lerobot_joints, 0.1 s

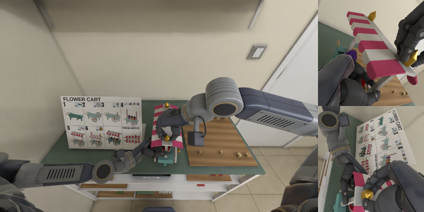R joints 45 101 -69 121 100 -66 17, 347 -30 254, 0 0 -100, 44 90 0, 12, tips 14 32 124, 24 60 126, 6 57 125, -10 43 56, -22 42 50. L joints 60 74 -132 126 123 24 14, 347 -26 155, -8 -96 -26, -100 8 0, 0, tips 16 -35 124, 17 -55 126, 7 -45 63, -10 -43 56, -22 -42 51. Torso joints 539. Base. Head 0 41. Camera 117 0 608, 75 0 -66, 0 -100 0
{"right_j1.pos": 44.9, "right_j2.pos": 101.1, "right_j3.pos": -69.4, "right_j4.pos": 121.0, "right_j5.pos": 99.8, "right_j6.pos": -66.0, "right_j7.pos": 17.4, "right_grip.pos": 12, "right_thumb_x.pos": 14.3, "right_thumb_y.pos": 31.7, "right_thumb_z.pos": 124.4, "right_index_x.pos": 23.9, "right_index_y.pos": 59.8, "right_index_z.pos": 126.0, "right_middle_x.pos": 6.3, "right_middle_y.pos": 57.3, "right_middle_z.pos": 125.4, "right_ring_x.pos": -9.8, "right_ring_y.pos": 42.5, "right_ring_z.pos": 55.9, "right_little_x.pos": -21.8, "right_little_y.pos": 41.6, "right_little_z.pos": 50.5, "left_j1.pos": 60.0, "left_j2.pos": 73.5, "left_j3.pos": -131.5, "left_j4.pos": 126.2, "left_j5.pos": 123.1, "left_j6.pos": 23.9, "left_j7.pos": 13.9, "left_grip.pos": 0, "left_thumb_x.pos": 16.5, "left_thumb_y.pos": -34.8, "left_thumb_z.pos": 124.2, "left_index_x.pos": 17.2, "left_index_y.pos": -55.1, "left_index_z.pos": 126.0, "left_middle_x.pos": 6.6, "left_middle_y.pos": -44.9, "left_middle_z.pos": 62.5, "left_ring_x.pos": -10.1, "left_ring_y.pos": -43.4, "left_ring_z.pos": 55.6, "left_little_x.pos": -21.9, "left_little_y.pos": -42.2, "left_little_z.pos": 51.2, "t1.pos": 538.7, "forward.pos": 0.0, "left.pos": 0.0, "turn_left.pos": 0.0, "pan.pos": 0.0, "tilt.pos": 41.4}

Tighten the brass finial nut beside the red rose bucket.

{"right_j1.pos": 43.5, "right_j2.pos": 101.6, "right_j3.pos": -68.2, "right_j4.pos": 123.4, "right_j5.pos": 93.6, "right_j6.pos": -69.1, "right_j7.pos": 31.0, "right_grip.pos": 0, "right_thumb_x.pos": 15.9, "right_thumb_y.pos": 43.9, "right_thumb_z.pos": 121.3, "right_index_x.pos": 22.4, "right_index_y.pos": 52.6, "right_index_z.pos": 123.8, "right_middle_x.pos": 5.5, "right_middle_y.pos": 52.3, "right_middle_z.pos": 122.5, "right_ring_x.pos": -10.0, "right_ring_y.pos": 41.9, "right_ring_z.pos": 56.3, "right_little_x.pos": -21.4, "right_little_y.pos": 41.6, "right_little_z.pos": 50.4, "left_j1.pos": 59.9, "left_j2.pos": 73.7, "left_j3.pos": -131.4, "left_j4.pos": 126.4, "left_j5.pos": 123.4, "left_j6.pos": 24.0, "left_j7.pos": 13.9, "left_grip.pos": 0, "left_thumb_x.pos": 19.1, "left_thumb_y.pos": -51.8, "left_thumb_z.pos": 118.2, "left_index_x.pos": 19.2, "left_index_y.pos": -37.8, "left_index_z.pos": 118.7, "left_middle_x.pos": 6.6, "left_middle_y.pos": -44.9, "left_middle_z.pos": 62.4, "left_ring_x.pos": -10.3, "left_ring_y.pos": -43.7, "left_ring_z.pos": 55.4, "left_little_x.pos": -21.3, "left_little_y.pos": -41.7, "left_little_z.pos": 51.5, "t1.pos": 537.6, "forward.pos": 0.0, "left.pos": 0.1, "turn_left.pos": 0.0, "pan.pos": 0.0, "tilt.pos": 41.3}
